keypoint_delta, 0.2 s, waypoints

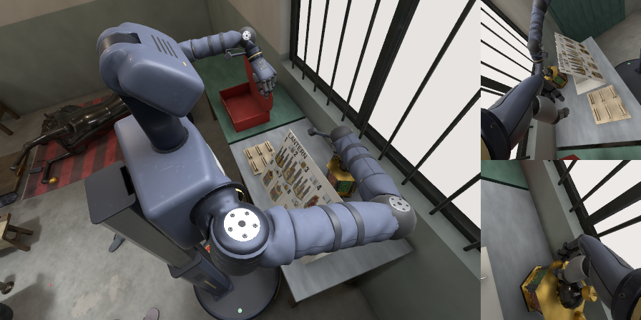R 293 780 582, 3 100 -7, 50 4 87, 16, tips 16 31 125, 24 61 126, 6 63 126, -10 41 66, -21 39 59. L 16 605 789, 4 100 -6, -52 7 85, 7, tips 16 -31 125, 16 -62 126, 7 -44 74, -10 -40 66, -21 -39 60. Base. Camera 1733, -11 79 60, 99 14 0

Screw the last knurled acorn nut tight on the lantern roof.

R501499500512501512484500489t500510497i499496498m500495498r500500498l500500498 L500501500502499497497500505t500501500i501499500m500500499r500500500l501500499 B500500500
